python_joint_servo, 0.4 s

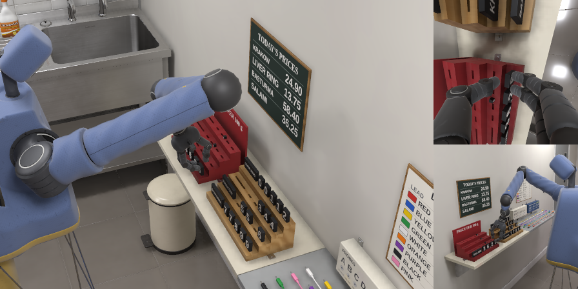R joints 117 21 -118 128 -69 -14 18, 669 -41 87, 42 -3 -91, -91 6 -42, 22, tips 0 -24 176, 15 21 178, -15 21 178. Torso joints 645. Base. Camera -111 -1680 1449, 38 72 -58, 89 -46 1
arm.servo_j([2.041, 0.359, -2.053, 2.241, -1.203, -0.249, 0.313])
arm.gripper.move(0.022)
arm.move_thumb(0.000, -0.024, 0.176)
arm.move_index(0.015, 0.021, 0.178)
arm.move_middle(-0.015, 0.021, 0.178)
torso.move(0.645)
base.move(0.000, 0.000, 0.000)

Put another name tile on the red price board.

arm.servo_j([2.128, 0.498, -2.045, 2.311, -1.217, -0.186, 0.247])
